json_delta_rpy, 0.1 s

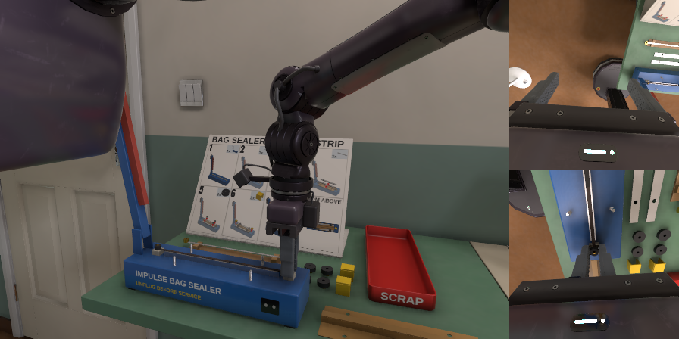R 360 -233 83, 0 0 -100, 100 -2 0, 14. L 494 288 347, 0 0 -100, 0 -100 0, 110. Base. Camera -130 -349 341, 92 33 -18, 34 -94 0

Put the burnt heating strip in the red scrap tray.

{"right": {"position": {"x": -0.4, "y": -0.1, "z": 0.3}, "grip": 0.00}}
